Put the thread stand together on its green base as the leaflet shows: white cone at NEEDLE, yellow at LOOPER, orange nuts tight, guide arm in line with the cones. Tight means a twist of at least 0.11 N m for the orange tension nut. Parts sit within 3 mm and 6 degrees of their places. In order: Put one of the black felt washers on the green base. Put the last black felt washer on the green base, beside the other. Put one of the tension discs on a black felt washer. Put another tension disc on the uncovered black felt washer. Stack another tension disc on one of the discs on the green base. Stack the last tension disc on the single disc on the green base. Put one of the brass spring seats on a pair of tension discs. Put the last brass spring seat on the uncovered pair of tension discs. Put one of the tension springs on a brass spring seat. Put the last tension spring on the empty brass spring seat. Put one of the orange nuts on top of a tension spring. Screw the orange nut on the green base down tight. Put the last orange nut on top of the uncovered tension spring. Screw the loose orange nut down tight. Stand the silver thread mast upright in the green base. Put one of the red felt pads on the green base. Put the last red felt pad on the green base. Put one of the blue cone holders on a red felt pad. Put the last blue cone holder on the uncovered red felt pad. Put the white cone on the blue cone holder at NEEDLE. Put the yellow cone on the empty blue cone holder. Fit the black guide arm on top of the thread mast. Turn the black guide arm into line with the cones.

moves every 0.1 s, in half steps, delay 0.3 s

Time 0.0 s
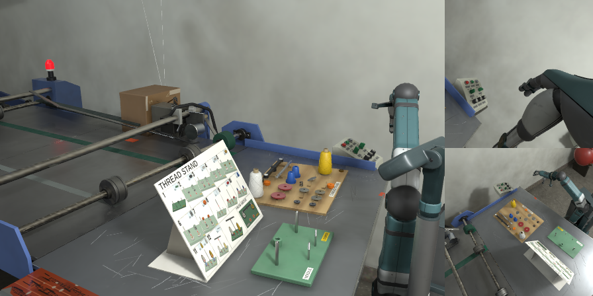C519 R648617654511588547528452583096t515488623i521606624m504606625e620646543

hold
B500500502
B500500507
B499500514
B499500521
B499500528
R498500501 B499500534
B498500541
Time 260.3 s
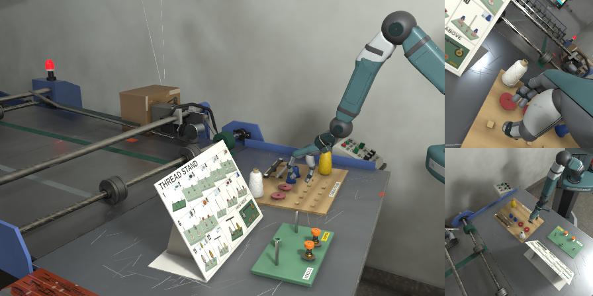C519 R566665641491600499419493558037t515521624i524573625m506573625e629535607

R502506611509504494500
R502506611511502493500
R504508611511502493500
R504508611509502494500
R502508609509502494500
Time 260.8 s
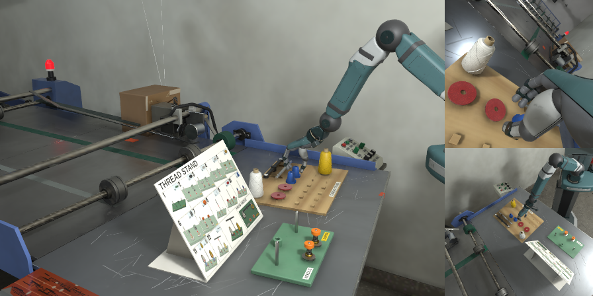C519 R565667670496600507421493561037t515521624i524573625m506573625e629542620

R502508609509500494500
R502508609508500492500
R502508609508498492500
R503512605509498494500
R502516595509498494500
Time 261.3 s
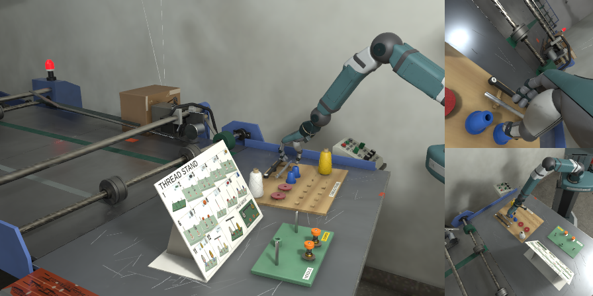C519 R566670698503599514421494562037t515521624i524573625m506573625e629553631

R500526572
R500532546503498497500
R501524520
R502508506502500501500
hold
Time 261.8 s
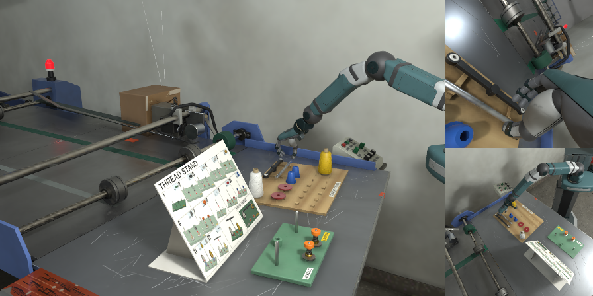C519 R566674722509598519420496560037t515521624i524573625m506573625e629568641

hold
R500522500t500504500i500495500m500496500
R498544501
R498552499i500495500m500496500
R498540499t500503500i500495500m500496500
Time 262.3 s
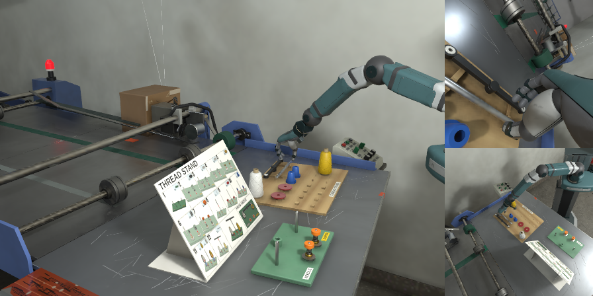C519 R566676723509597520420495560037t515521624i524573625m506573625e629572643

R501524498m500496500
Rt500503500m500496500
Rt500503500
hold
Ri500498500m500499500
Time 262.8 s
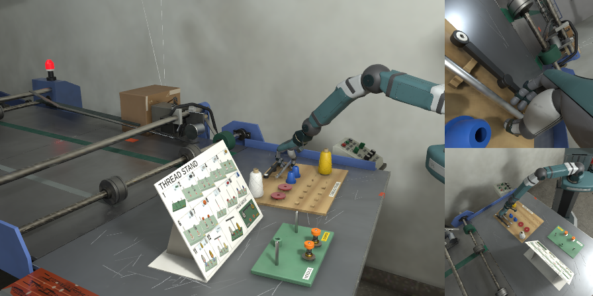C519 R566686723509598520420495560025t515526624i524565625m506566625e628580644

Rt500503500i500495500m500496500
hold
Rt500503500i500495500m500496500
R500500500t500503501i500495500m500501500
Rt500503501i500495500
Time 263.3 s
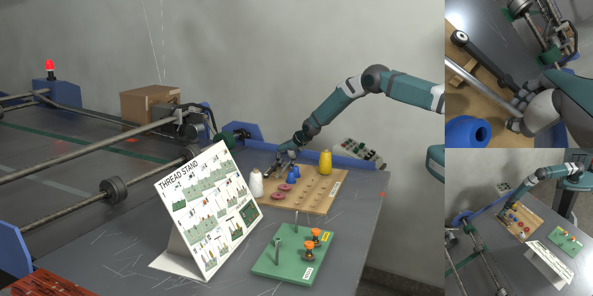C519 R566686723509598520420495560018t515529624i524562625m506563625e628580644

Rt500504500i500494500
Rt500506500i500500499
Rt500506500
Rt500502500i499498499m500499500
Rt501509497i498490498m500495498
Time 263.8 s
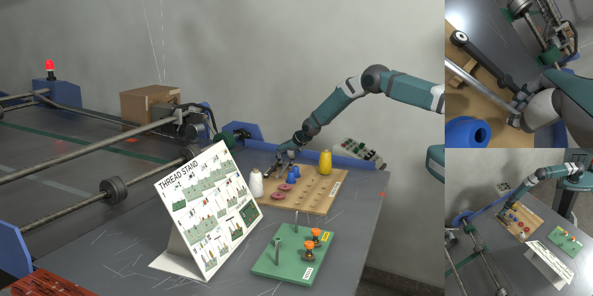C519 R565686723509598520420495560012t515533625i524557626m506563625e628580644

Rt502518492i497485496m500490496
Rt503524489i496483494m499488495
hold
Rt503524490i497484494
Ri498483493m500489496
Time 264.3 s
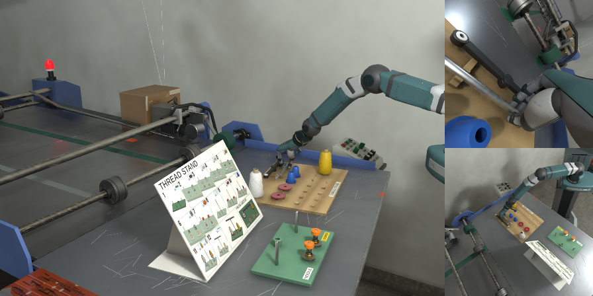C519 R565686723509598520420495560007t515537624i524556626m506561624e628580644

hold
hold
hold
R498476492502498499500
R494452479506494500500
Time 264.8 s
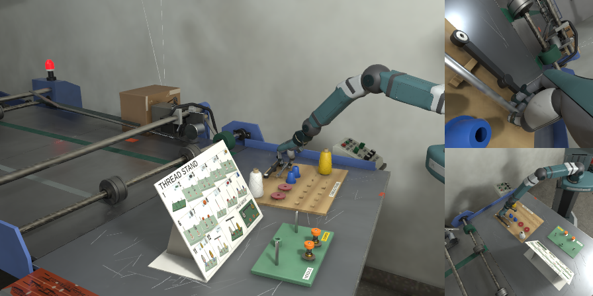C519 R566686723509597520420495560005t514537624i526554626m506561625e628580644

R486446448513484501500t505524489i494486494
R477456419519476501500
R469466405523472500500
R466474401523472502500
R464478402523472502500
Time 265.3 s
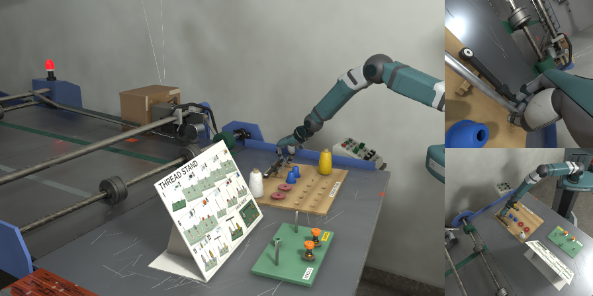C519 R564678716507596527416491553005t514537624i525554626m507561625e628571641

R464478402525470502500
R463478404526470504500
R463480404526472504500
R465480404524472504500
R466480401524472506500
